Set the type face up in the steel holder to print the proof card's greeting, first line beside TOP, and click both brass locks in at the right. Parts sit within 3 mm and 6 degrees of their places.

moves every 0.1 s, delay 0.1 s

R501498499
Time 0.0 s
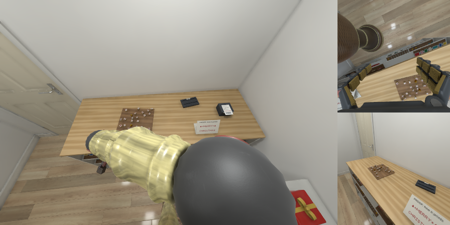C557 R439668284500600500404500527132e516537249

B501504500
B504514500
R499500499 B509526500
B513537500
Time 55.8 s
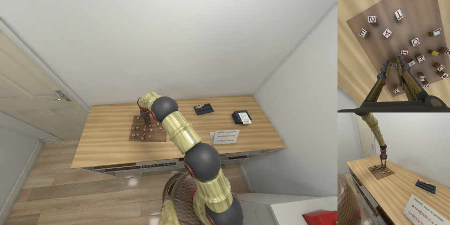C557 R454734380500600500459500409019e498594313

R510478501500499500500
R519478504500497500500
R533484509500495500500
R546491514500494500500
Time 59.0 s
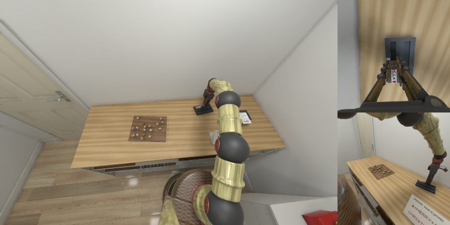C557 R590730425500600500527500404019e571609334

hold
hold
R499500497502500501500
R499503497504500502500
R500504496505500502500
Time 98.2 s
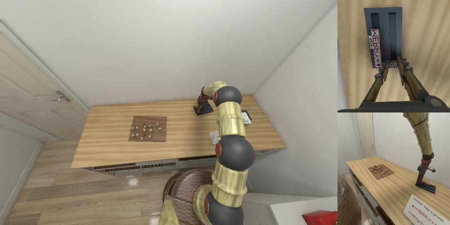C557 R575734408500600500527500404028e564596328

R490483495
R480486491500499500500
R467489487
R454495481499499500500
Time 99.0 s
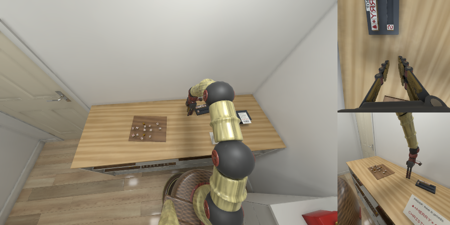C557 R545727398501600500529500404028e549584322

R442498477500499501500
R442498477500499501500
R442498478499499501500
R442498478499498501500
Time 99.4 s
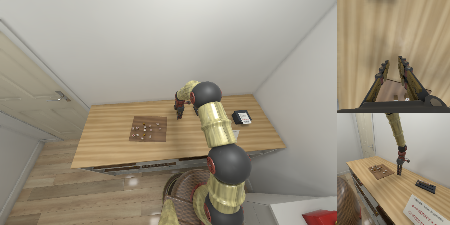C557 R520727389501600501531500405028e535580318

R442499478
R443499478500499501500
R444500478500499501500
R448500480500499501500
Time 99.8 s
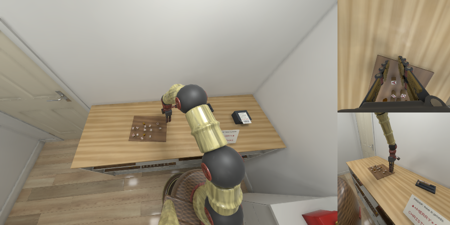C557 R495727380501600500533500406028e522580314

R457500483500499501500
R469499488
R483499493
R494498497
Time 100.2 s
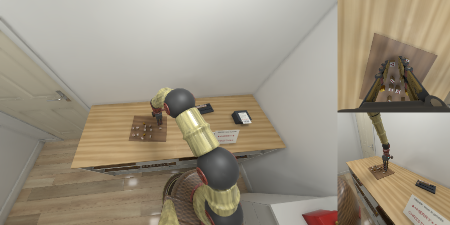C557 R478728374501600500534500406028e512581310

R499498498
hold
hold
hold
R500501501
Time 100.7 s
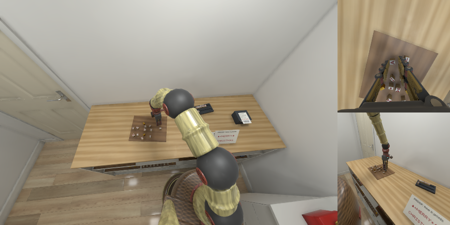C557 R477728373500600500534500406028e510581310

R499504503
R500507502
R501510500
R501509498
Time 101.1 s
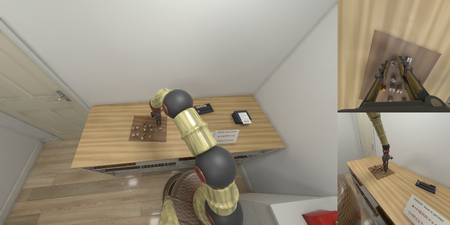C557 R477731375500600500534500406028e510583311

R500507498500499500485
R500504499
R501502499
hold
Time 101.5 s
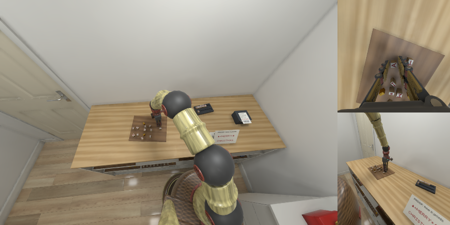C557 R477735375500600500535500406028e509586313

hold
hold
hold
hold
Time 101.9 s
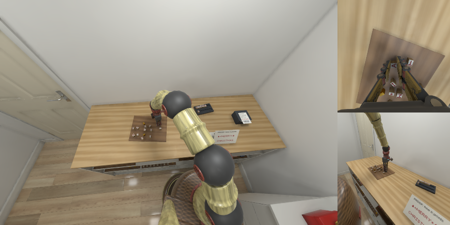C557 R477735375500600500535500406019e509586313

R500499499500500500493
hold
R501498498500500500504
hold
hold
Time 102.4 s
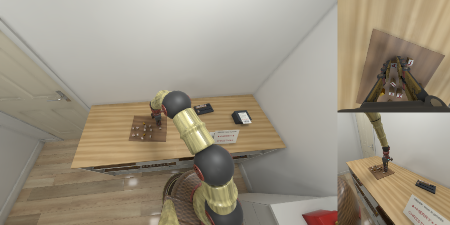C557 R477735374500600500535500406019e509586313

hold
R501497499
R501494499
R501486499
R502480499
R508477501
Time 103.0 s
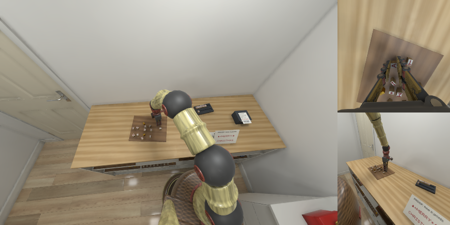C557 R477732374500600500535500406019e510584312

R517479505500501500500
R532485510
R545491514500501500500
R554496517
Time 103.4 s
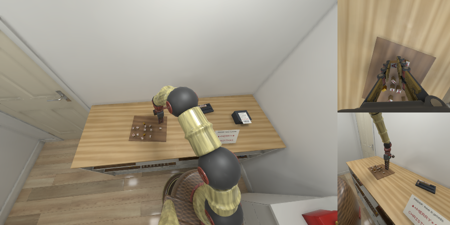C557 R484725377500600500534500406019e515579311

R558498519500501500500
R559498519
R559498518501502499500
R559498518
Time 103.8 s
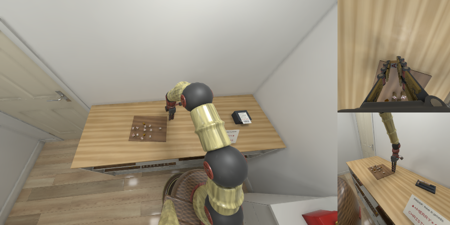C557 R508724385499600499533500406019e528578315

R559498519
R560498520500501499500
R560498519
R560498520501501500500
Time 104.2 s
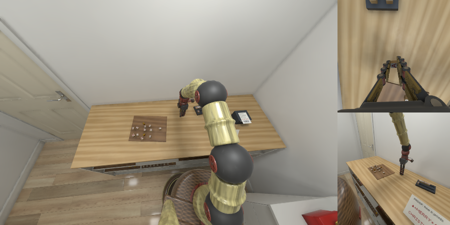C557 R533724394500600499531500405019e542580320

R559498519501502500500
R559498519
R559498518500501499500
R555501517500501499500
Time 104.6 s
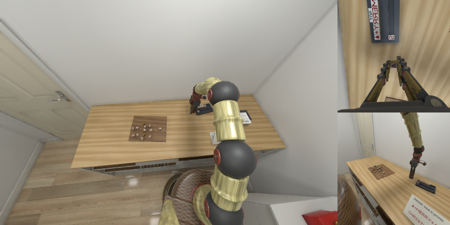C557 R558724403499600500529500404019e555585323

R548503516501501499500
R535507510501501499500
R523508506
R511508502
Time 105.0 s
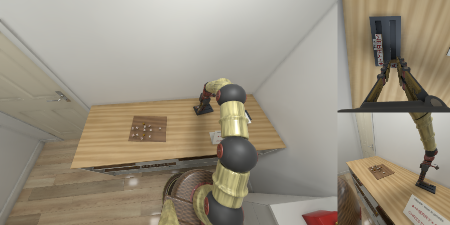C557 R578726409499600499527500404019e565592326

R503507500
R500504499
R500501499
hold
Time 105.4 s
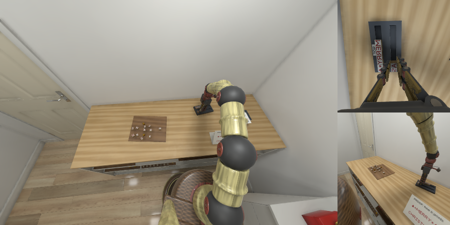C557 R581730410500600500527500404019e567595328

R501499498
hold
hold
R500498499
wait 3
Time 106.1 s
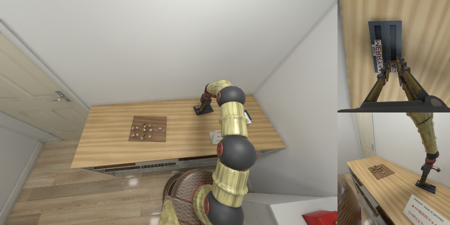C557 R581730410500600500527500404019e567596328

R500501498502500501500
R500504497504500501500
R501505496505500501500
R501503497506500501500
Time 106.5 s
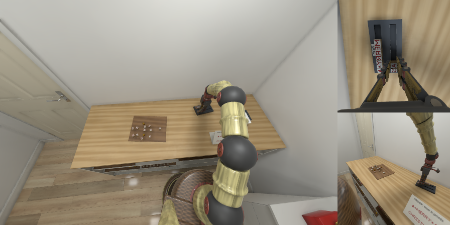C557 R581732410499600503527503404019e567595327

R501503498504499501500
R501503498502497501500
R501501498
R500500498500498500500
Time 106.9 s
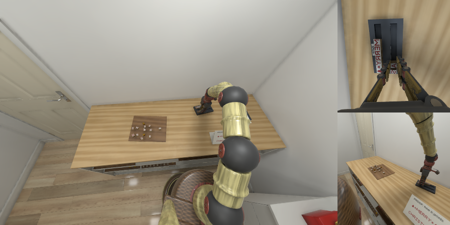C557 R581734410497600509529509405019e568594326

R498500497
R496500497
R494500496499500500500
R493499497497501500500
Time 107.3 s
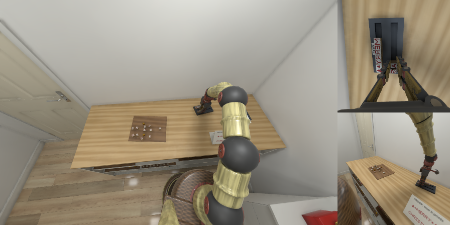C557 R580734409498600509530509405019e568594326

R494500498495502499500
R497501500493502498500
R499501500495502499500
hold
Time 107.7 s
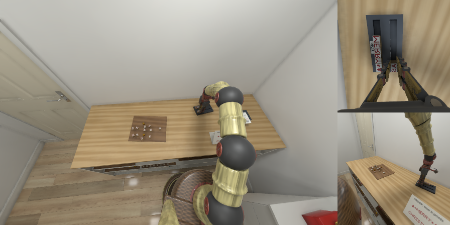C557 R579734410500600500528500404019e566597328

hold
R500498498500500500500
hold
hold
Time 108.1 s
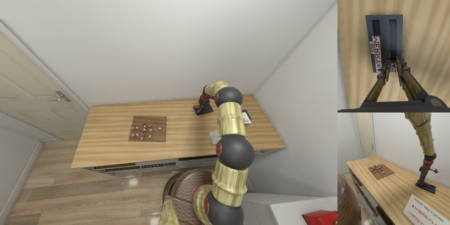C557 R579734410500600500528500404019e566598329

hold
R501498498
hold
R500498498500500500500
hold
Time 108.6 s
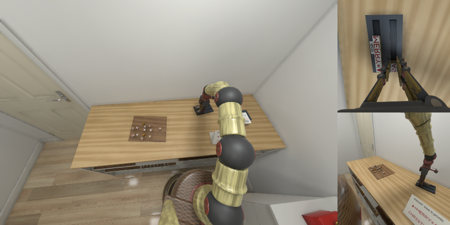C557 R579734409500600500528500404019e566597329

R500498498500500500514
R500498498500500500509
hold
R501498499
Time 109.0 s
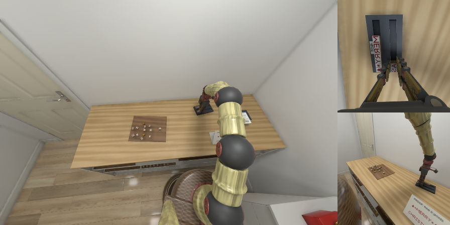C557 R579734409501600500528500404019e566597329

hold
R501498499
hold
hold
R499498499500500501500
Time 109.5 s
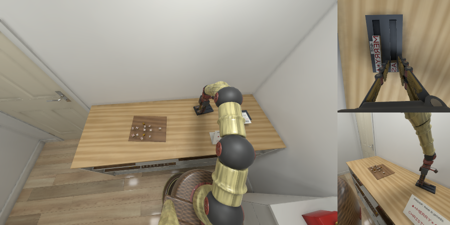C557 R579734409501600500528499404028e566597329

R499494498
R499488498
R495484496501503500500
R487484493501506500500
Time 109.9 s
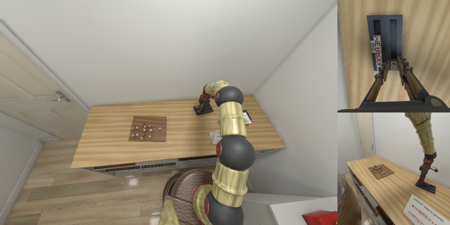C557 R578731409500600500527500404028e566596328

R474486488500510500500
R459490483500515500500
R448496478500520500500
R441498475499523500500
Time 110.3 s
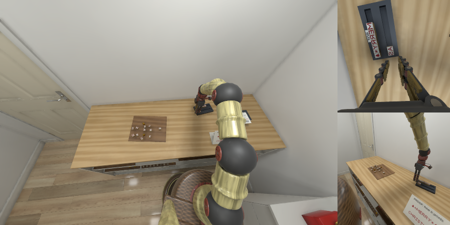C557 R564727404500600501509501400028e559588325

R439498474499524501500
R439498474500525501500
R439498473500525501500
R438498473500524501500
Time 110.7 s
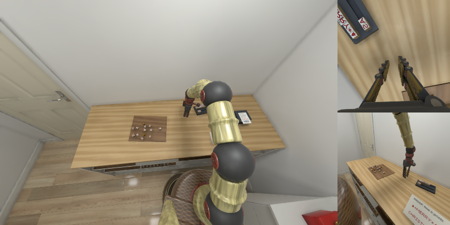C557 R538727393500600501473501404028e546582320

R438498474499524501500
R438498474499525501500
R437498474500525501500
R437498474500524501500
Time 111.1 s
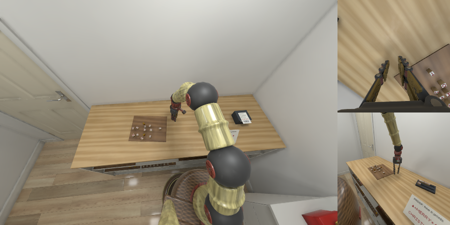C557 R511727383500600500440501420028e531579316

R438498474499524501500
R439498474499525501500
R438499474500525501500
R438499473500524501500
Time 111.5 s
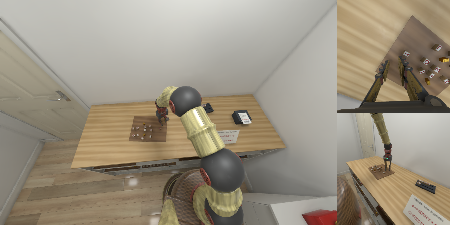C557 R484727372501600500415501447028e516578310

R438499474500524501500
R439500475500524501500
R447500478500521501500
R458500482499517501500
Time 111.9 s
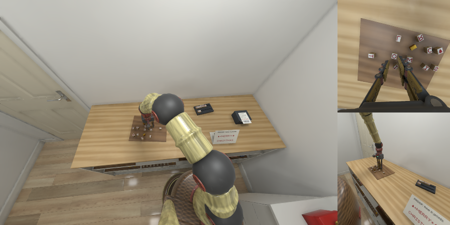C557 R458728361501600501402501480028e501580304

R471499488499512501500
R485499493500506501500
R495498497500502501500
hold
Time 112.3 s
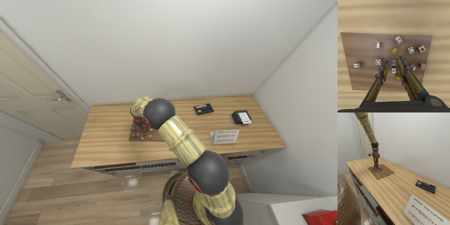C557 R447728357501600500400501495028e494582301

hold
hold
R500499499
R501501500
R501503500
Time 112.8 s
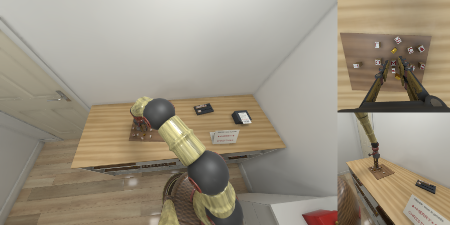C557 R447728357500600500400500495028e494583301

R502507500
R501509499
R501509498
R500507499501500501485
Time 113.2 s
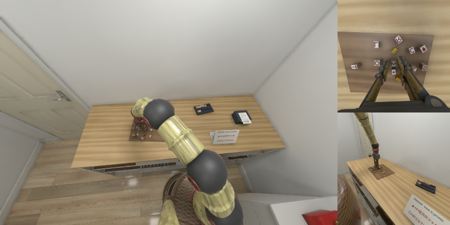C557 R447732358500600500400500495028e493585302

R501504499
R501502499
R501500499500500500500
hold
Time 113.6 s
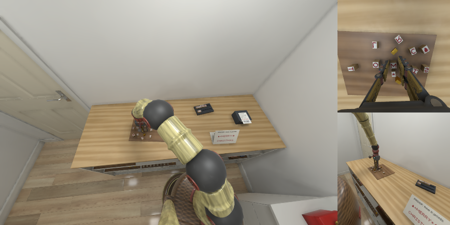C557 R447735358500600500400500495028e493587303

hold
R501498498
hold
R501498498500500500493
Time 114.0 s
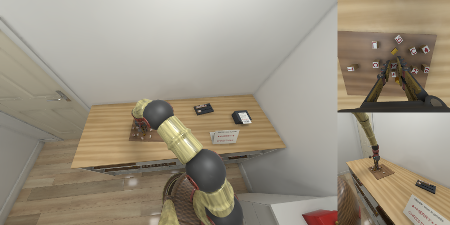C557 R447735358500600500400500495019e493587303

hold
R501498499500500500504
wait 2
R500496499
R500494499
R501488499
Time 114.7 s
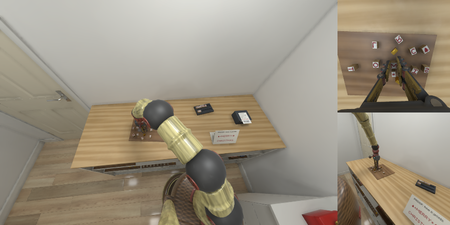C557 R447734358500600500400500495019e493587303

R502483499500499500500
R503479502500495500500
R505481504500489500500
R507486509500480500500
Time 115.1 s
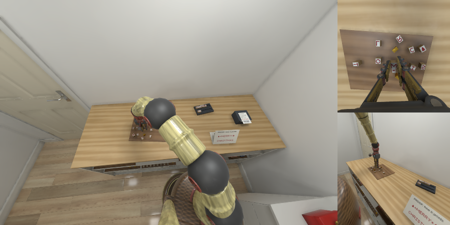C557 R448728359500600500401500490019e494583302

R510492514500471500500
R513496517500465500500
R514498519500462500500
R515498519501461500500
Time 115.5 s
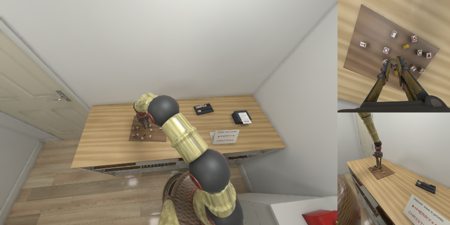C557 R452725365500600500415499448019e497582304

R515498518501461500500
R514498519501460500500
R514498519501460500500
R513500518501463500500
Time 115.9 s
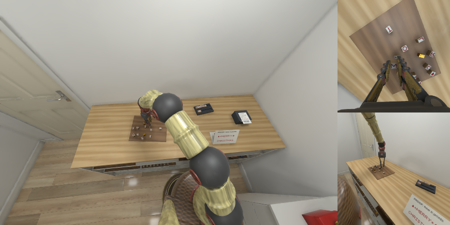C557 R458725374500600500459500409019e501584308

R512503515500468500500
R509507511500476500500
R506509506501485500500
R503510501501492500500
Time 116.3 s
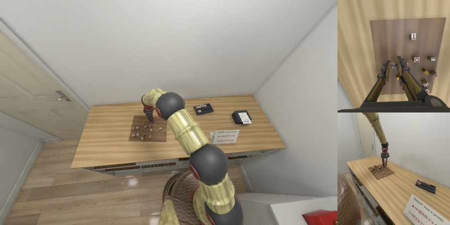C557 R462728380500600499500499400019e503588312

R501507500
R501504499
R501502498
R501503498
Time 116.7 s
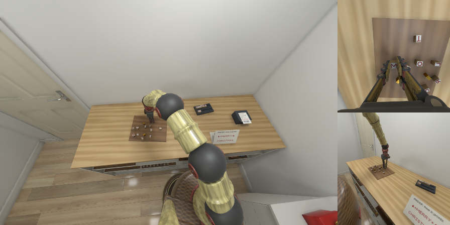C557 R463732381500600500505500400019e503590313

R501505498
R501504499
R501503499
R501501499
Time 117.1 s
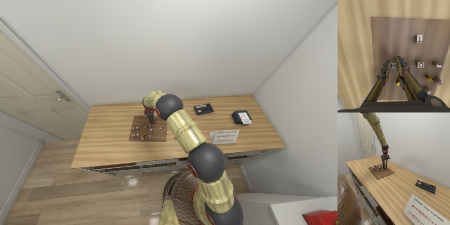C557 R463734380500600500505500400019e502592314

R501500499
R501499499
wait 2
R501499498500500500514
R501499498500500500509
hold
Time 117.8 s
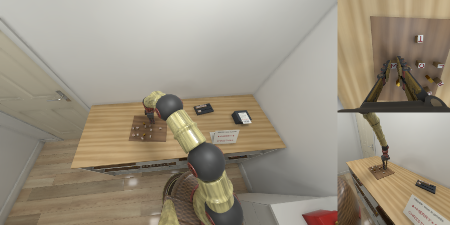C557 R463735381500600500504500400019e502593314

hold
hold
R500498499
hold
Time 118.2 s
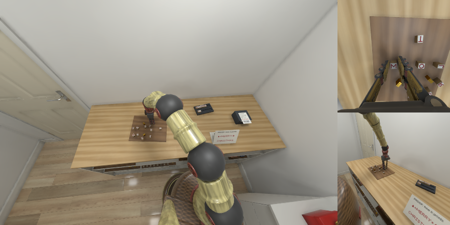C557 R463735380500600500504500400028e502593314

hold
R501497499
R501496499
R501492499
R500487498
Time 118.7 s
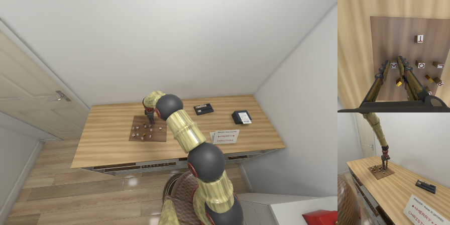C557 R463734380500600500504500400028e502593314

R497483495
R493483490500499500500
R487487484500498500500
R479492477500497500500
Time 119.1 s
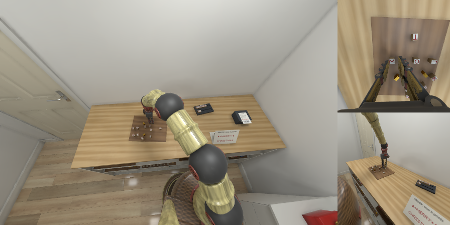C557 R460729378500600500505500400028e502588312

R476497473500497500500
R477499475500497500500
R483498482500498500500
R492498488
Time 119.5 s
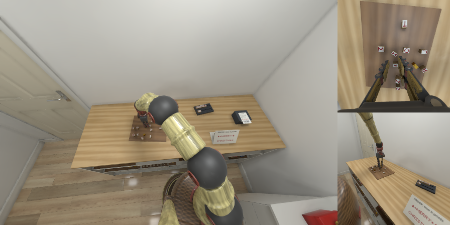C557 R451728368500600501510501400028e497586307

R497498494
hold
hold
hold
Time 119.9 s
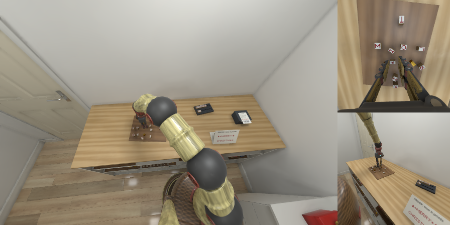C557 R449728366500600500510500401028e496585305

R500501500
R499504501
R500508500
R500509500
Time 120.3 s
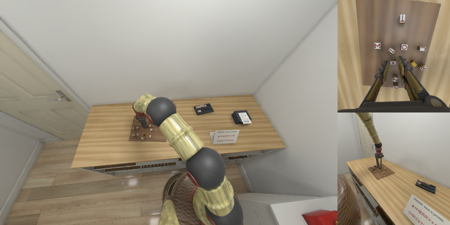C557 R449730367500600500510500401028e495587306

R501509499
R501507498500501500485
R501504498
R500502499
